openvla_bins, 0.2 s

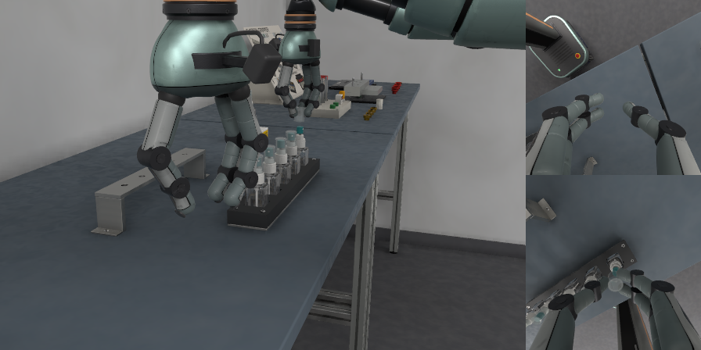R 69 -129 1074, 0 96 28, 75 -19 64, 10, tips 0 -14 145, 12 12 147, -12 13 147. L -51 15 487, 0 96 28, -74 19 -64, 26, tips 0 22 146, 12 -21 146, -12 -21 147. Base. Camera 1164, 0 -96 -28

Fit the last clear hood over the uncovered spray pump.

128 128 128 128 128 128 0 128 128 128 128 128 128 128 128 128 128 128 128 128 128 128 53 128 128 128 128 128 128 128 128 128 128 128 128
